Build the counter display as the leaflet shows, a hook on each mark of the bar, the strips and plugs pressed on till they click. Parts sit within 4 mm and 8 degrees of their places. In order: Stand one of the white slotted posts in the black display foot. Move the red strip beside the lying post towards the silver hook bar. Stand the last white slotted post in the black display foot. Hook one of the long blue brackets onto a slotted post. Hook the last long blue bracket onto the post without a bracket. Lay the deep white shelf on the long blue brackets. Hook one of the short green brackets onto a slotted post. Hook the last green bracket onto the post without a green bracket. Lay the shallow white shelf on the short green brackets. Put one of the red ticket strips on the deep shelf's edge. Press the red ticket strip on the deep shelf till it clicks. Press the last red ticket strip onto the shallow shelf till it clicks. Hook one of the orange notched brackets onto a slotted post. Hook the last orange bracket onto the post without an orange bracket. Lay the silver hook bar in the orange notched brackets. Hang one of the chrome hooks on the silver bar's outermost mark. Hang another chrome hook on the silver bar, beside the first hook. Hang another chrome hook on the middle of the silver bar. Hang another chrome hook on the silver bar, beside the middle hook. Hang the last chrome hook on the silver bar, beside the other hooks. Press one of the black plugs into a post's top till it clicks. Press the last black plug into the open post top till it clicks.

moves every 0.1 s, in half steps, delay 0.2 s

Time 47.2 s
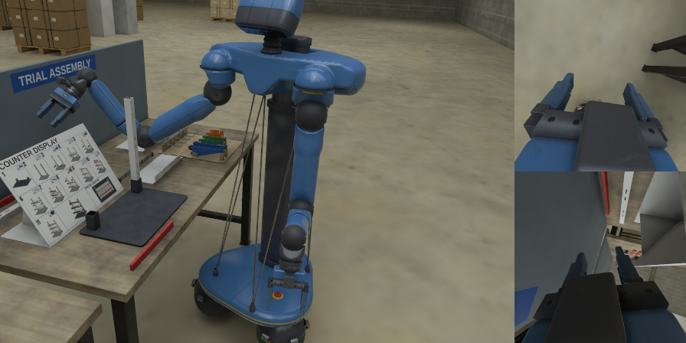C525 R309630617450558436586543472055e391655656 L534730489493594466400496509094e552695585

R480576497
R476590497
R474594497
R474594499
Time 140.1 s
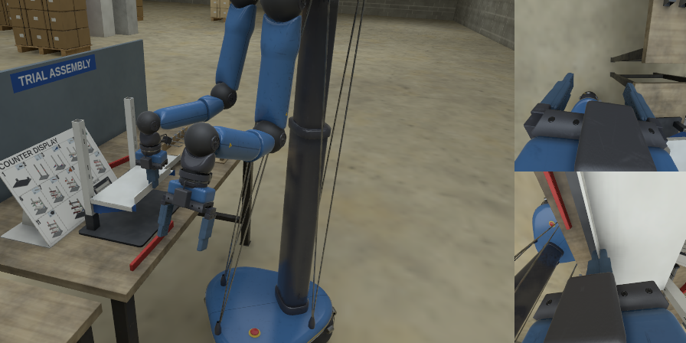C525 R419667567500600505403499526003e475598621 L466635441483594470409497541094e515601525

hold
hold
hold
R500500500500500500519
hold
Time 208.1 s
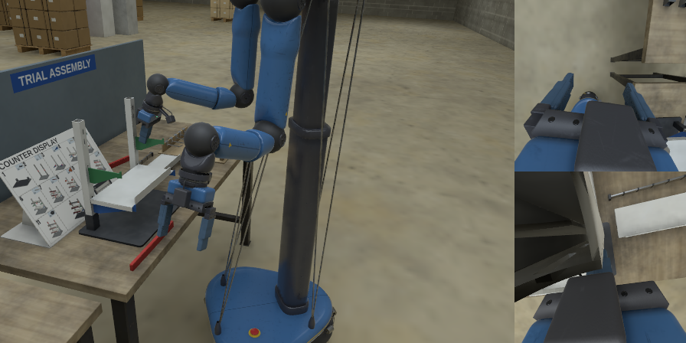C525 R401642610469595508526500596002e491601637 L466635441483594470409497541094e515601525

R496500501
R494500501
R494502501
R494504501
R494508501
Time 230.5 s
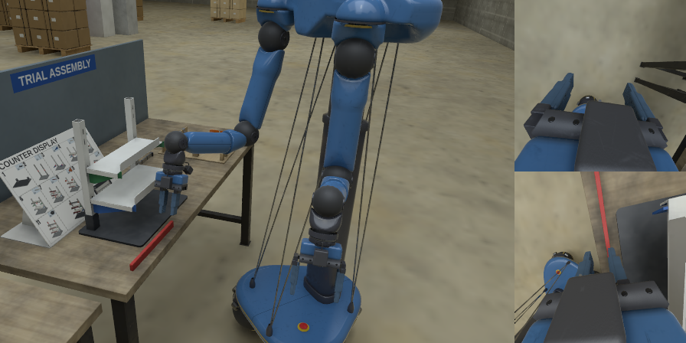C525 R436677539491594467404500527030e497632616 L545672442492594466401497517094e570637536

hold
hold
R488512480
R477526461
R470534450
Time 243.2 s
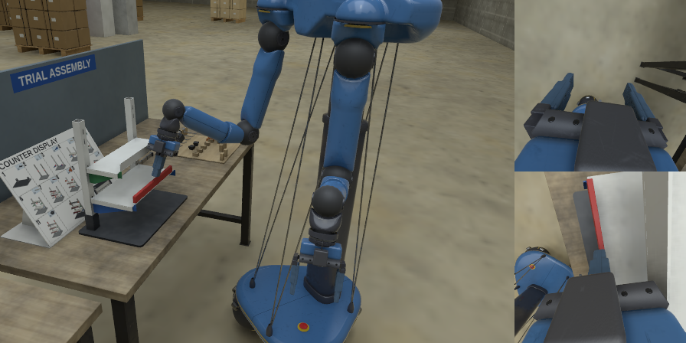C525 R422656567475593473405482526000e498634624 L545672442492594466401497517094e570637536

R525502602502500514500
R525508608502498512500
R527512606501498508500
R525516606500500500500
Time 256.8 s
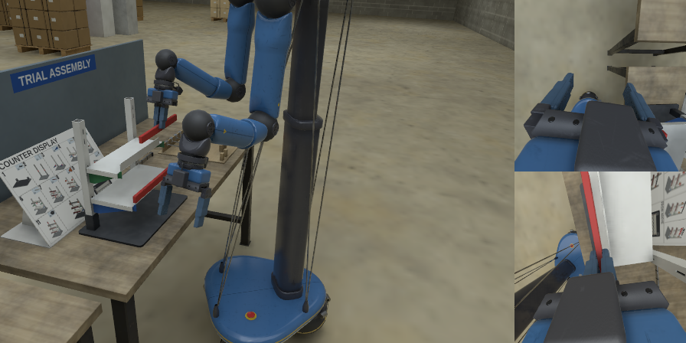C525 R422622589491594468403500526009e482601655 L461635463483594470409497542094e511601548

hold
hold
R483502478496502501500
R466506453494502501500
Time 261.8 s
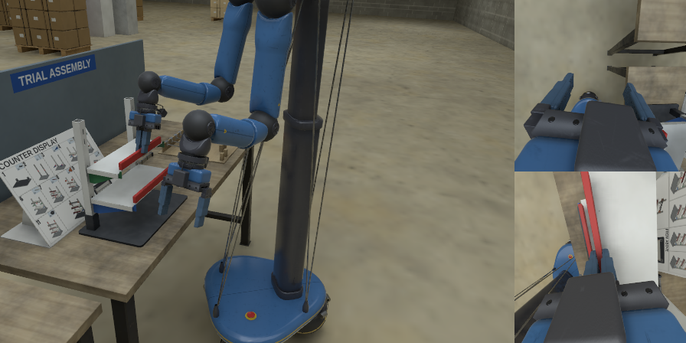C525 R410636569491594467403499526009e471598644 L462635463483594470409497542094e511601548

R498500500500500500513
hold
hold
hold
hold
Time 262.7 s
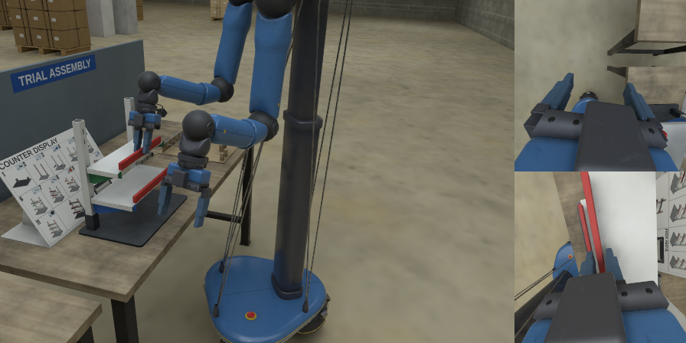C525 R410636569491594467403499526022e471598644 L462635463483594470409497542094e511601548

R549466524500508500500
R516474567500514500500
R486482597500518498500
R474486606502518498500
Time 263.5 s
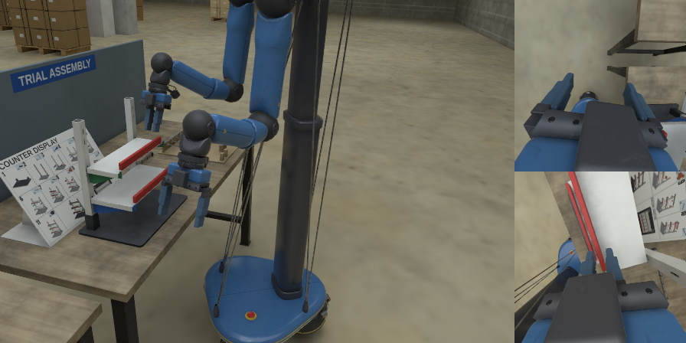C525 R414624593486594469409500541022e481601655 L461635464483594470409497542094e511601548

R485504605502520500500
R482504607502518498500
R482506609502518498500
R484508609502520500500
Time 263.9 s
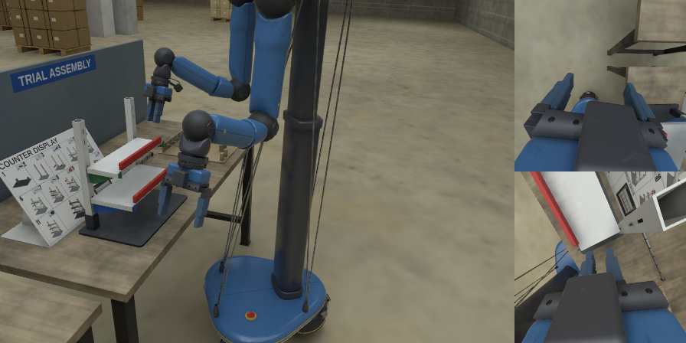C525 R410624616482594472416500554022e488601660 L462635463483594470409497542094e511601548

R488512609502520500500
R494514610502520500500
R500518609502520498500
R500522607502520498500
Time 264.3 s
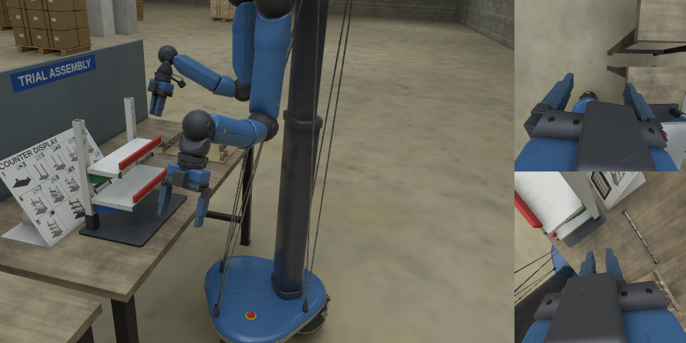C525 R406625640479595475424500565022e493601660 L461635464483594470409497542094e511601548

R500524607502520500500
R503524605502520500500
R507528604502522500500
R509528602502522500500
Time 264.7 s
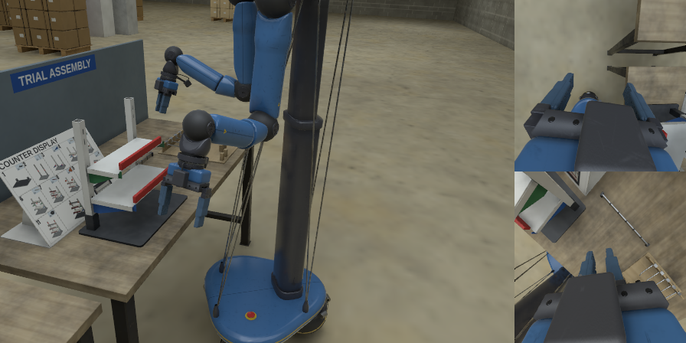C525 R407630663476595479435501576022e494601658 L462635463483594470409497542094e511601548

R515530601502522498500
R519534601502522498500
R524538600502522500500
R526540600502524500500
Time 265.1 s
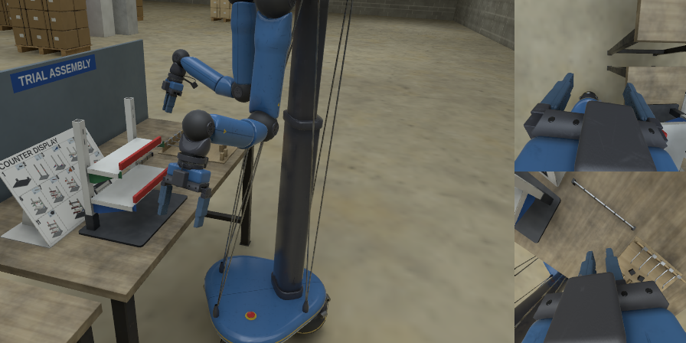C525 R409636685473595483448501585022e492601657 L461635463483594470409497542094e511601548

R530540601502524500500
R532540599502524498500
R538544594502526498500
R545546590502526500500
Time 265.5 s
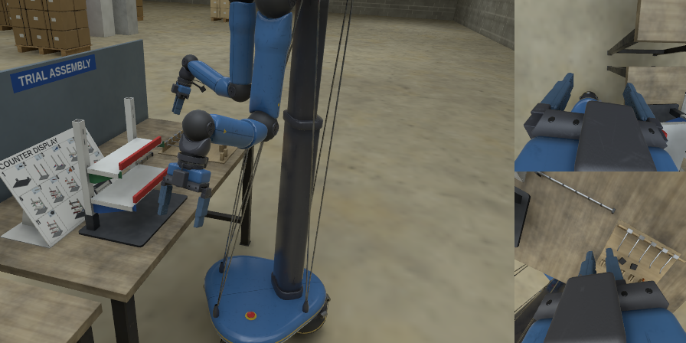C525 R415644706471595488463501593022e489601658 L461635463483594470409497542094e511601548

R551548587502528500500
R556548582502530500500
R563548577502530500500
R568550571500530500500
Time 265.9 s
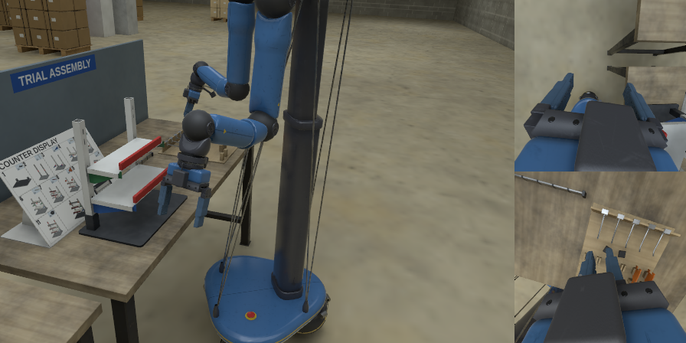C525 R424654726469595494482501598022e486601662 L461635464483594470409497542094e511601548

R573550564500532500500
R578548554502534500500
R574542540502532500500
R561532526502526500500
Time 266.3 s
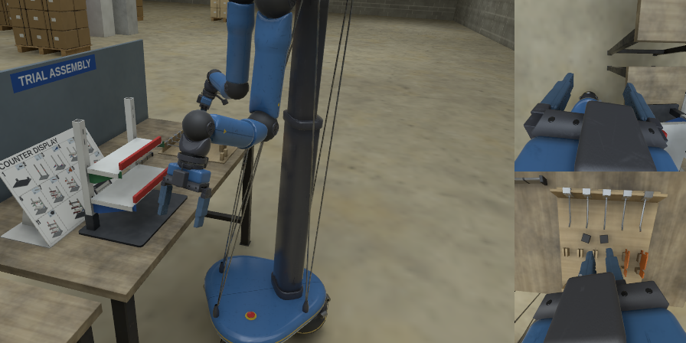C525 R439664741468595500505501600022e485601666 L461635464483594470409497542094e511601548

R540520515502516498500
R517508506500508498500
hold
hold
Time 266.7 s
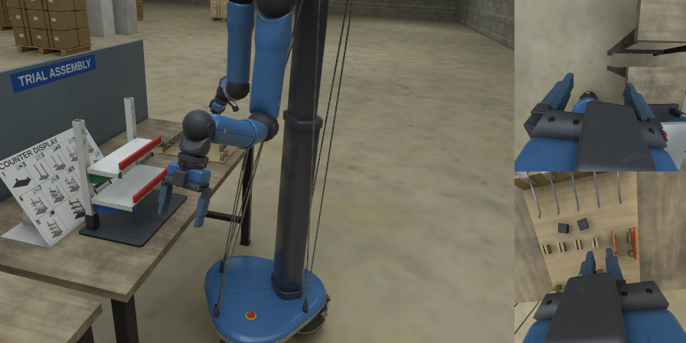C525 R451671748468594507523500597022e486601666 L462635464483594470409497542094e511601548

R504518519500500500505
R506536535500502500500
R506542535
R505542527500502498500
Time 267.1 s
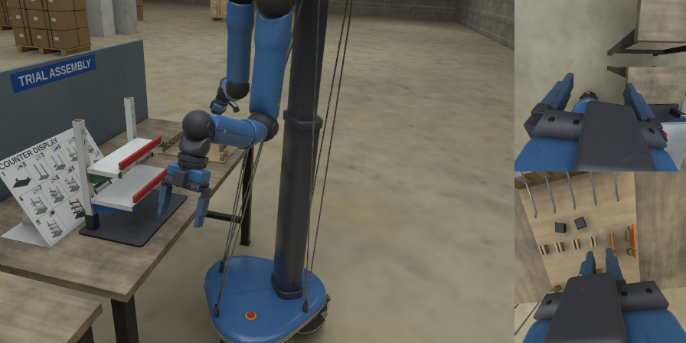C525 R452673749468595507524501597022e486601668 L461635463483594470409497542094e511601548

R502538516502502498505
R499534506502502500497
R498530500
R498526500
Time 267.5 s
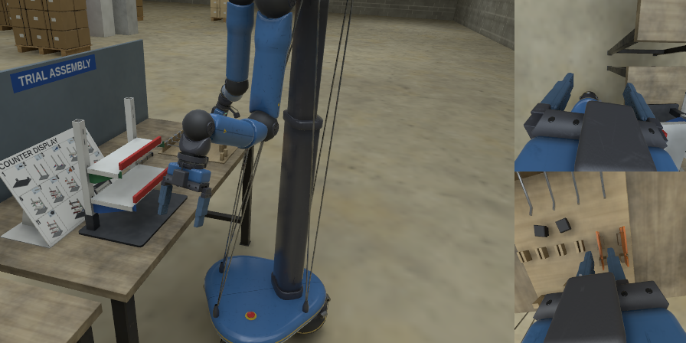C525 R453683755469595508526500597027e485600676 L461635464483594470409497542094e511601548

R498516500
hold
hold
R500500500
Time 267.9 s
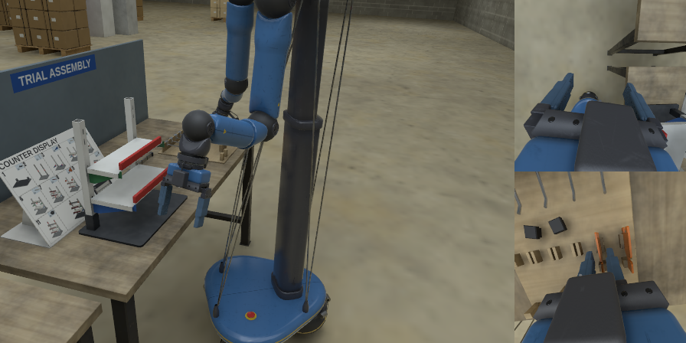C525 R452688755469595508526500596024e484599678 L461635463483594470409497542094e511601548

hold
hold
R500498500500500500476
hold
hold
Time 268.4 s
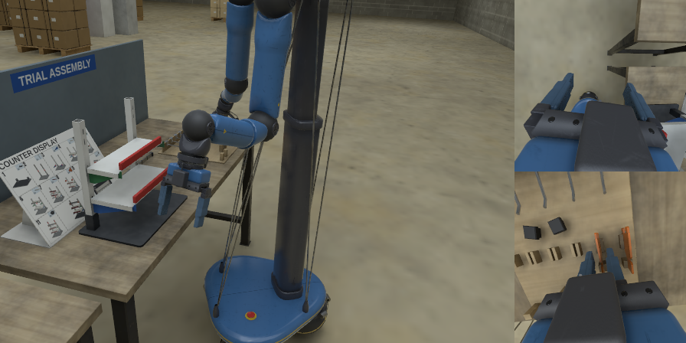C525 R452688755469595508526500596024e484599678 L461635463483594470409497542094e511601548

hold
hold
hold
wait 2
R500476500
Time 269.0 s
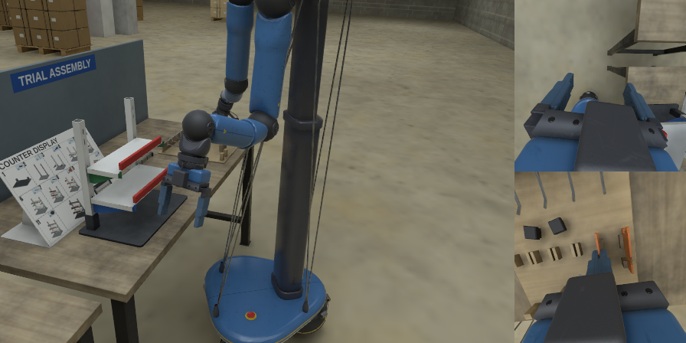C525 R452688755469595508526500596002e484599678 L461635463483594470409497542094e511601548

R500450502
R492428499
R477418493498498498500
R446428479496496498500
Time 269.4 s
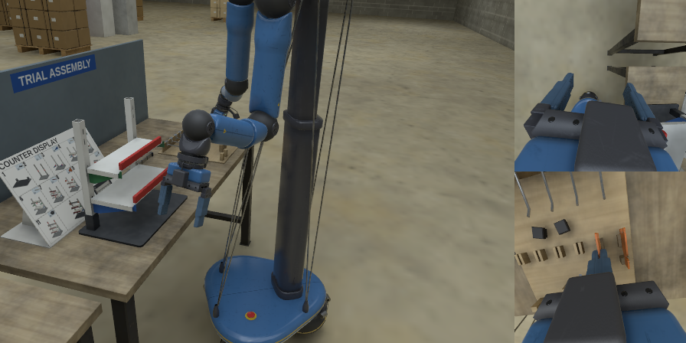C525 R452681755469595508526500596002e484600676 L461635464483594470409497542094e511601548

R419448468494496497500
R406460460494496497500
R405462456495496495500
R410460450495496495500
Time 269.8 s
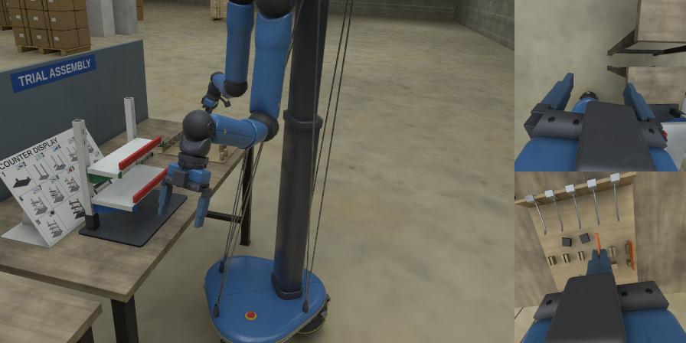C525 R439667750471596506524502597002e483600672 L462635463483594470409497542094e511601548

R416458445495496495500
R419460439497496496500
R420462435497496496500
R422462430497498496500
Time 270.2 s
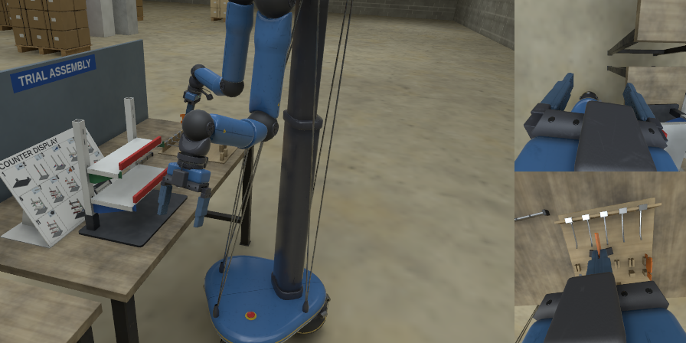C525 R420658739476597502522504597002e480600671 L461635464483594470409497542094e511601548

R427464426497498496500
R431462421499498496500
R436460417499498496500
R442462416499498496500
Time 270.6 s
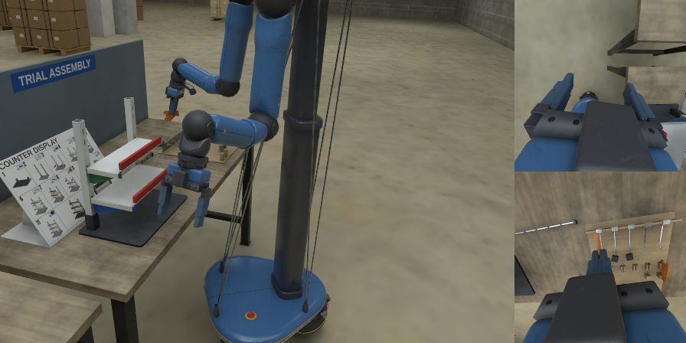C525 R403650723480598500521504598002e476600670 L461635464483594470409497542094e511601548

R444464418499498496500
R446464417501498496500
R446464415501498496500
R447464411500498498500
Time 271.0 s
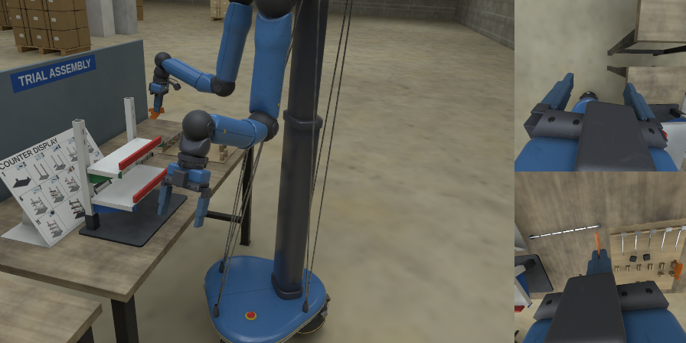C525 R391642705483599500520503598002e471599668 L461635463483594470409497542094e511601548

R451466407500498498500
R458468406500498498500
R464468405502500498500
R468466401502500498500
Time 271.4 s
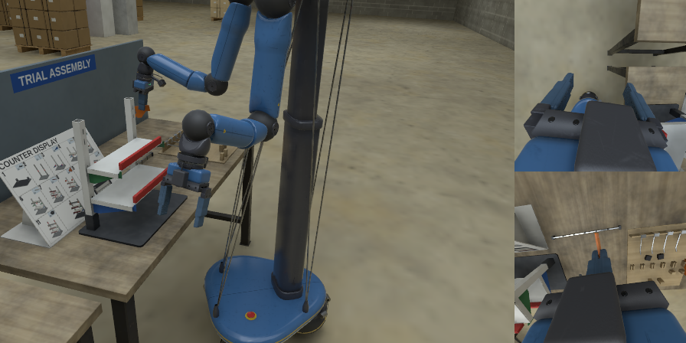C525 R380634685485599501519501598002e464598666 L461635464483594470409497542094e511601548

R470466399502500498500
R470466399502500498500
R472468400502500498500
R474470400
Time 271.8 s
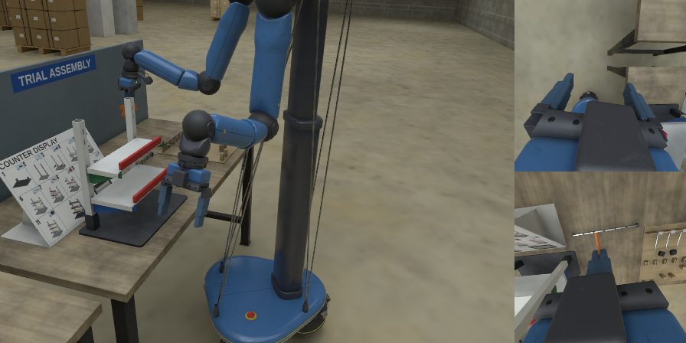C525 R373627663487599504519499598002e457596661 L461635463483594470409497542094e511601548

R479470398502500500500
R487472399504500501500
R491474398504500502500
R495474395
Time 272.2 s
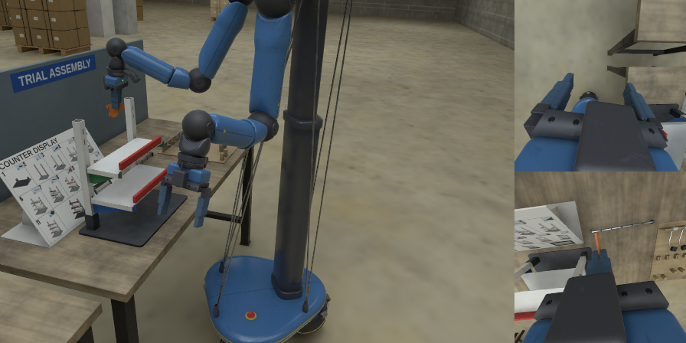C525 R367621640487599506519496598002e449592653 L461635464483594470409497542094e511601548

R500476393502500502500
R503478394503500504500
R507480394503502504500
R511482395501502504500
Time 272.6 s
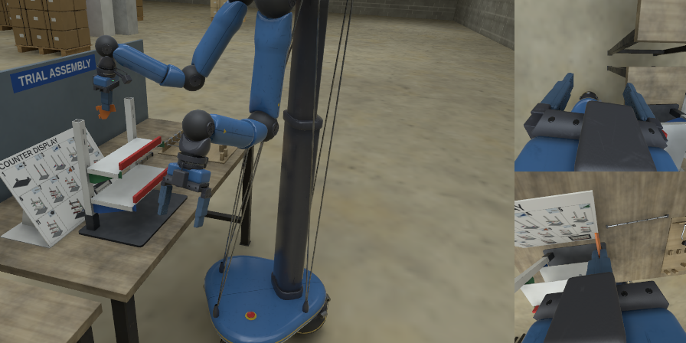C525 R367615617486599509519494598002e444588642 L461635463483594470409497542094e511601548

R517482395501502504500
R525484398501502506500
R531488399499500508500
R539490400499500508500
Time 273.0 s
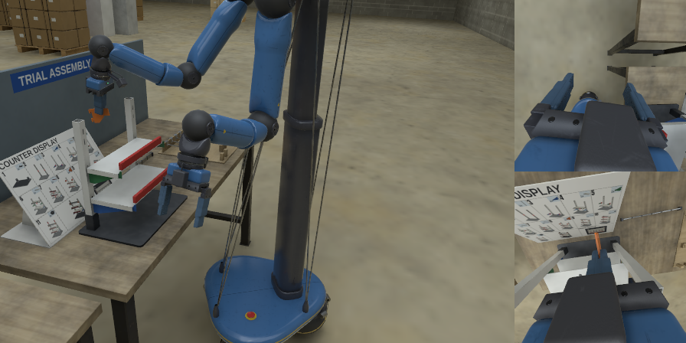C525 R370612594482598512521492597002e442583630 L461635463483594470409497542094e511601548

R545490401499502508500
R551494402497502508500
R554500406497502508500
R560502411497504510500
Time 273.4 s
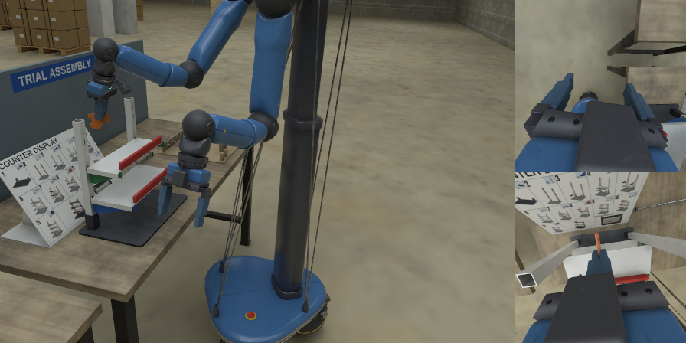C525 R379610572476597512523494597002e445580619 L461635463483594470409497542094e511601548

R565502418495504509500
R558504437495502507500
R544504457495500505500
R523502479
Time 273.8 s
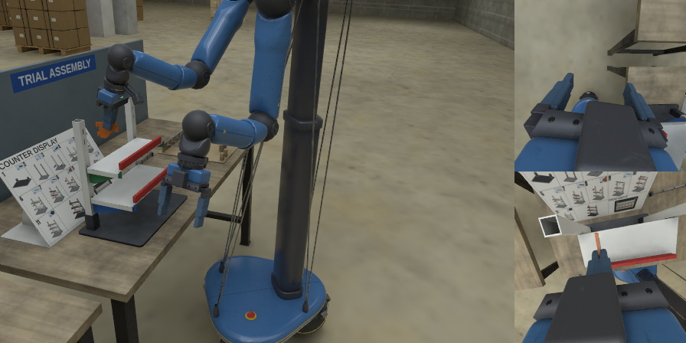C525 R392610553470595510526498597002e452578610 L461635463483594470409497542094e511601548

hold
hold
hold
R486502486500498500500
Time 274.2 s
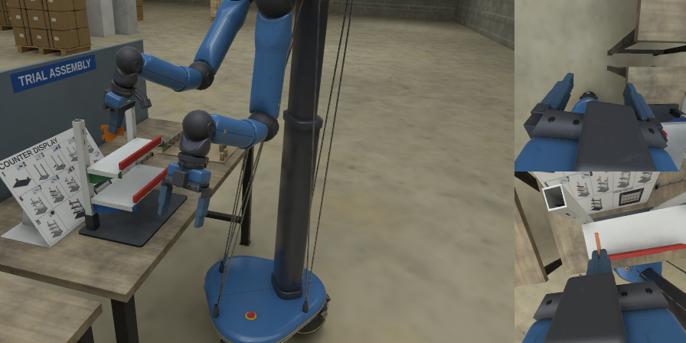C525 R396611548469595508526500597002e455578608 L462635463483594470409497542094e511601548

R470504470500494500500
R462504463502492502500
R464504467500492502500
R468502480500494500500
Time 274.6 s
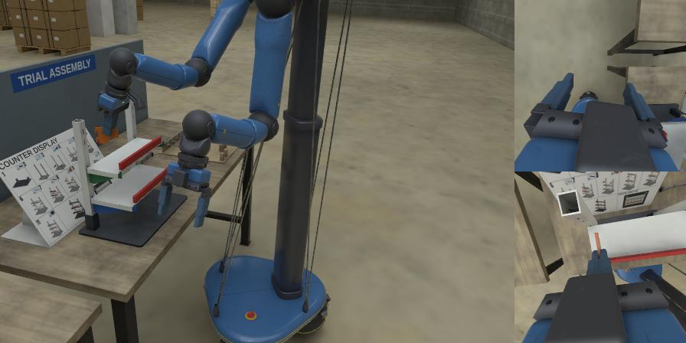C525 R392612544469595508523499597002e453575606 L462635464483594470409497542094e511601548

R474500495
R479498503
R485498506
R491498505
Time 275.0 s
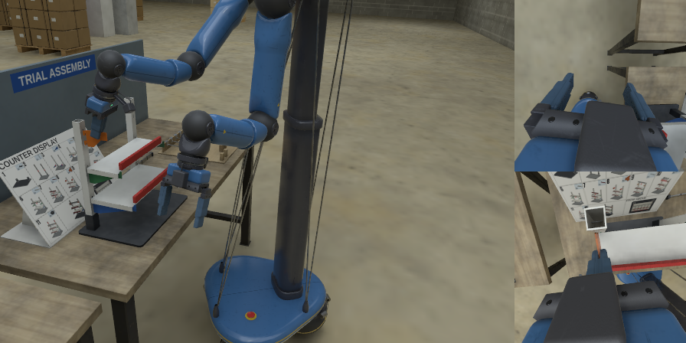C525 R385613541468594507520499598002e449569602 L461635463483594470409497542094e511601548

R493500505500500502500
R493500505
hold
R493500507
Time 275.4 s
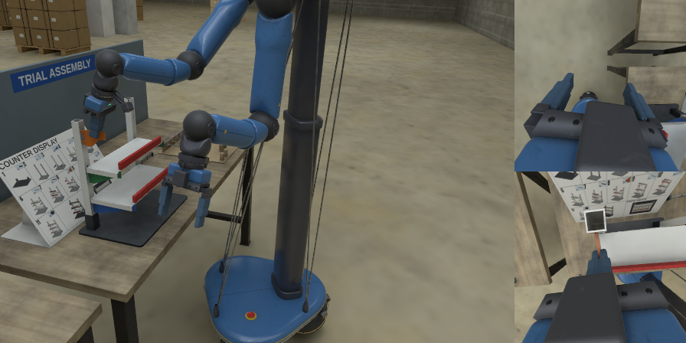C525 R384612541468595507519500598002e448568602 L462635463483594470409497542094e511601548

R495500509
hold
R493500509
R493498509
R493498509
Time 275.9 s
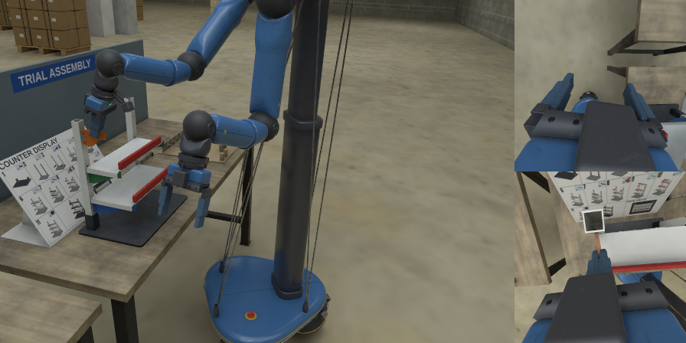C525 R384612542468595506519500598002e448569603 L462635463483594470409497542094e511601548

R493500509
R493500509
R495500509
R499502508
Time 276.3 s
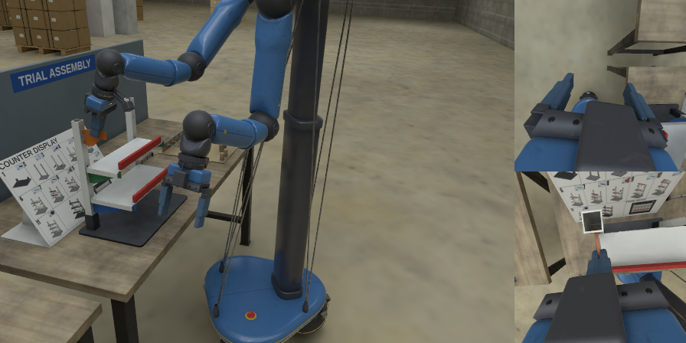C525 R384612542469595506519500598002e448570603 L462635463483594470409497542094e511601548

hold
R501500508
R501500506502506500500
R498500504502510500500
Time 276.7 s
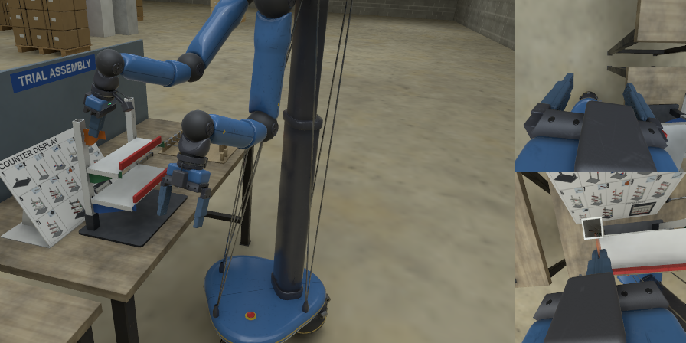C525 R383612543468594506519500598002e448570604 L461635463483594470409497542094e510601548

R496500503502510500500
R494500501500510500500
hold
hold
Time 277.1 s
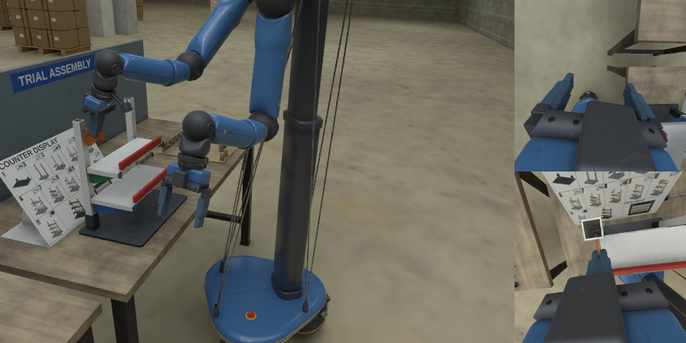C525 R383613543468594508524500597002e447568602 L462635463483594470409497542094e511601548

hold
R496500503
R491500505
R489500505
hold
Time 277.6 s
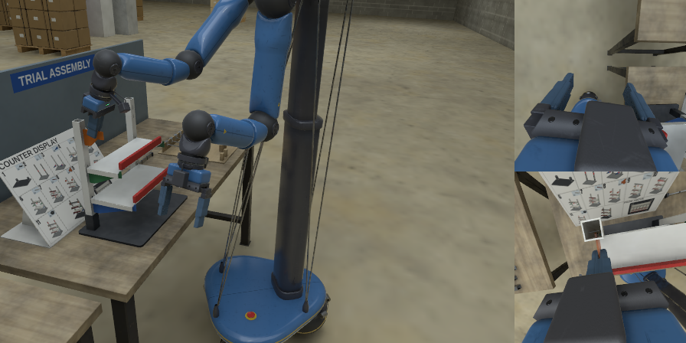C525 R383613542468594508525500597002e447568602 L462635463483594470409497542094e511601548

R492504503
R491506505
R494508503
R494510503
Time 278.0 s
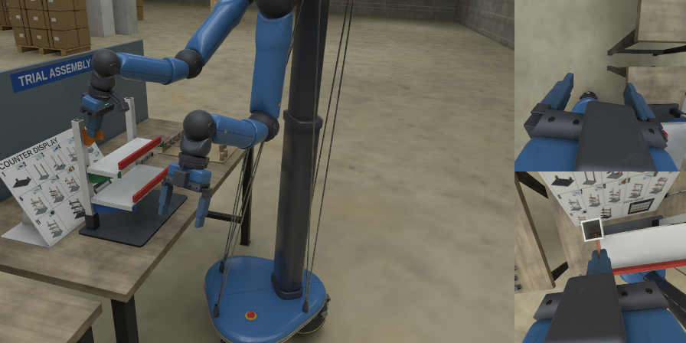C525 R382613542469595508526500597002e446567602 L462635463483594470409497542094e511601548

R494510503
R496510503
R498508502
R498506502
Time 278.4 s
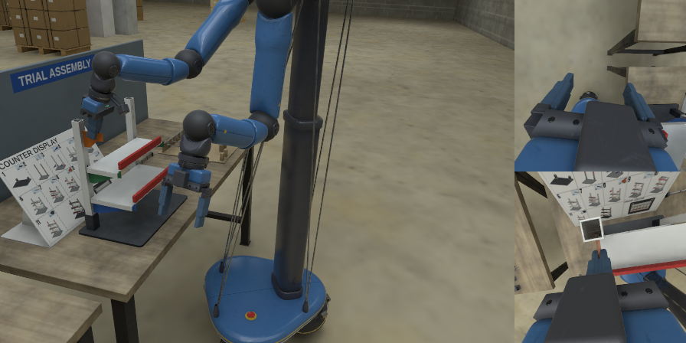C525 R382614542469595508526500597002e447568602 L462635463483594470409497542094e511601548

hold
hold
R498500500500500500500
hold
hold
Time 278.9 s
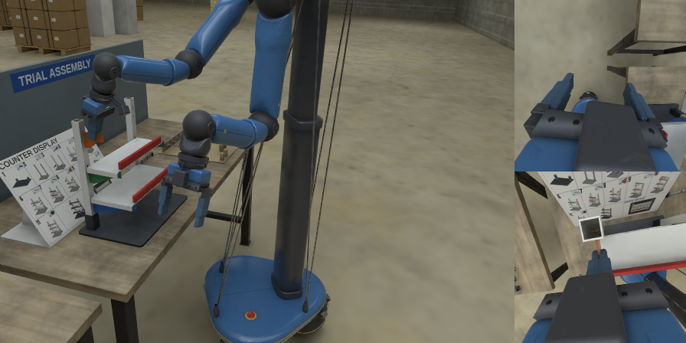C525 R382615542468594508526500597002e447568602 L462635463483594470409497542094e511601548

hold
hold
R500500500500500500500
hold
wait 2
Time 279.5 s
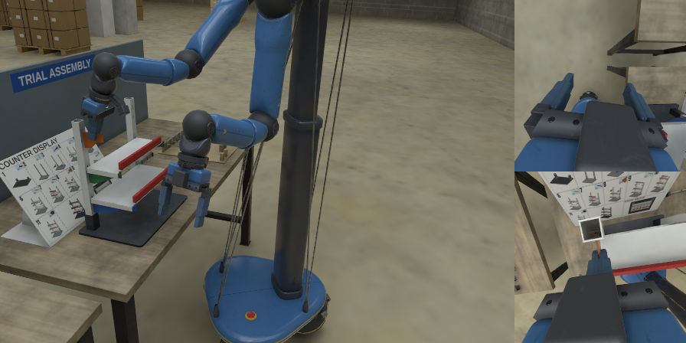C525 R382614542469595508526500597002e447567602 L462635463483594470409497542094e511601548

R498500502500500500521
hold
hold
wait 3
R502498500
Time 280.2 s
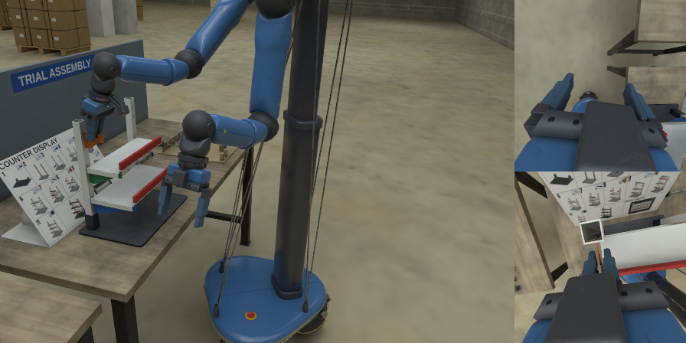C525 R382615542469595508526500597022e447567602 L461635463483594470409497542094e511601548

R510484499
R518466498502500502500
R530452500
R539446507500500502500
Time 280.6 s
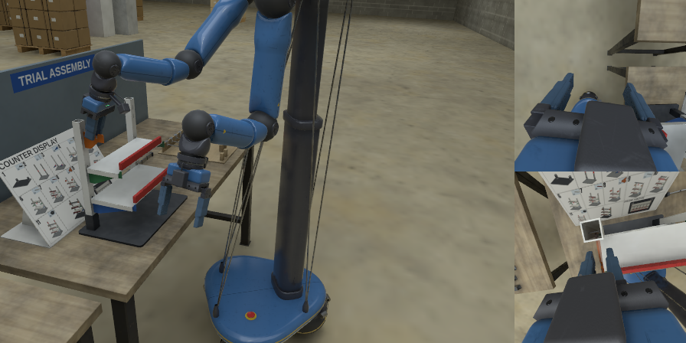C525 R383612542468595509526500597023e447568602 L461635463483594470409497542094e511601548

R529466544499500504500
R511494586499498508500
R504510609499498508500
R507510616499498506500
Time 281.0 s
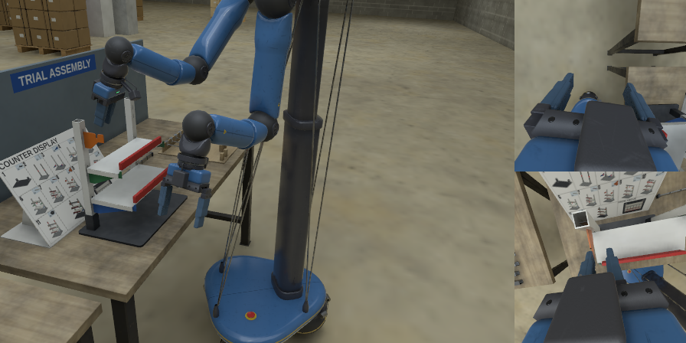C525 R390604548465593508525501597023e451573604 L462635463483594470409497542094e511601548

R516510613499498506500
R525510608499498506500
R529508606499498504500
R529508608500498502500
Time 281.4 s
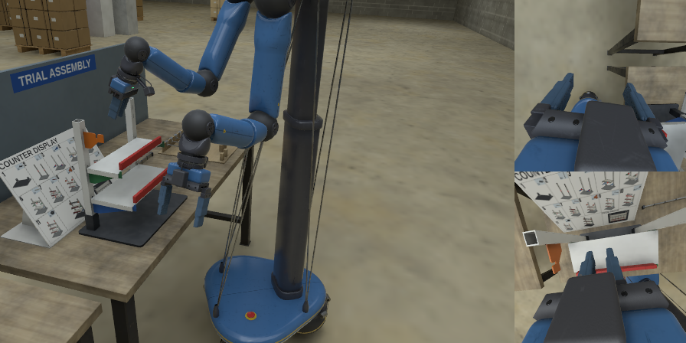C525 R392606572460592505523504597023e458588622 L461635464483594470409497542094e511601548

R529510608500498502500
R526512610
R526516610500498500500
R527518608498498500500
